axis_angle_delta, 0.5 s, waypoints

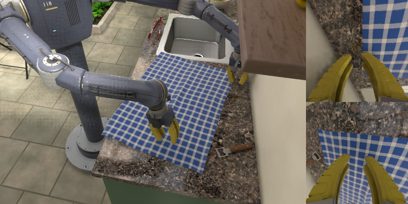R 788 89 46, 25 15 -96, -83 -47 -29, 40. L 704 613 17, 13 8 -99, -86 -48 -15, 27. Camera 1191 -277 837, -55 40 -73, 59 81 0

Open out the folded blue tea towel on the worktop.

right position: 0.0 0.0 0.0; gripper: 4.0
left position: -4.4 0.8 2.2; rotation: -0.48 0.88 0.01 8.6; gripper: 4.2
